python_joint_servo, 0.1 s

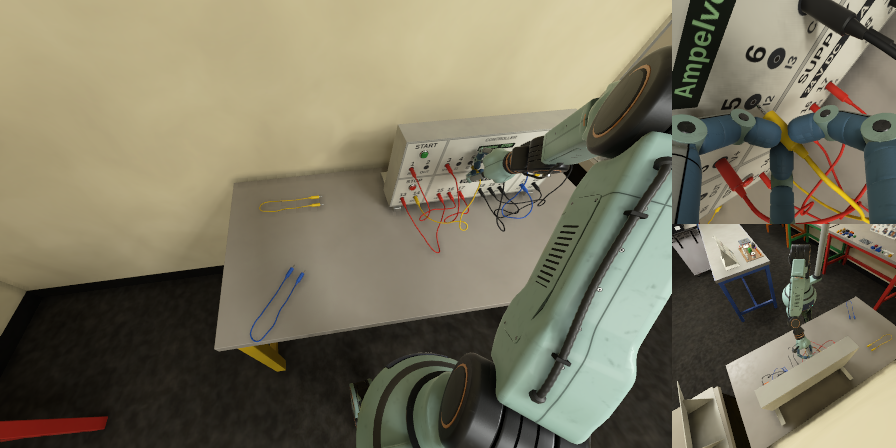R joints 39 38 96 73 27 79, 576 -332 203, 64 0 -77, -77 0 -64, 9, tips 0 -11 131, 12 5 132, -12 5 133. Torso joints 320. Base. Head -9 54. Camera 40 199 762, 58 -9 -81, -15 -99 0
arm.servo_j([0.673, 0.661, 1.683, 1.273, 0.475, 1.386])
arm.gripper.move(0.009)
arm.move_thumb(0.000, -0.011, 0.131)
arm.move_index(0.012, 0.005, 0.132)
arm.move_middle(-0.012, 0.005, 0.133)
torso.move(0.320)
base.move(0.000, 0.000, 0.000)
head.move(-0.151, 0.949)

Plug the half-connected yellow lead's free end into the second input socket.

arm.servo_j([0.667, 0.668, 1.670, 1.266, 0.472, 1.398])
arm.gripper.move(0.000)
arm.move_thumb(0.000, -0.011, 0.130)
arm.move_index(0.005, 0.003, 0.128)
arm.move_middle(-0.004, 0.005, 0.128)
head.move(-0.148, 0.948)
